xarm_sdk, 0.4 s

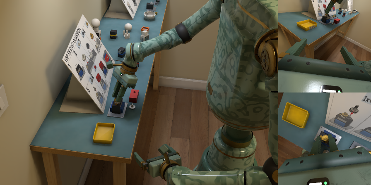R 489 -147 77, 36 20 -91, 48 -88 0, 24. L 366 149 52, 35 -89 -29, -93 -36 -4, 110. Base. Camera 480 1037 982, -6 -80 -60, -100 5 2
right.set_servo_cartesian([489.4, -147.0, 77.4, -179.8, -24.3, 28.3])
right.set_gripper_position(184)
left.set_servo_cartesian([365.8, 149.2, 51.5, -172.9, -73.2, -75.8])
left.set_gripper_position(850)
base.move(0.0, 0.0, 0.0)

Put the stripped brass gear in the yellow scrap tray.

right.set_servo_cartesian([489.7, -147.1, 77.0, -179.8, -24.3, 28.3])
right.set_gripper_position(0)
left.set_servo_cartesian([365.7, 149.1, 51.6, -172.8, -73.2, -75.8])
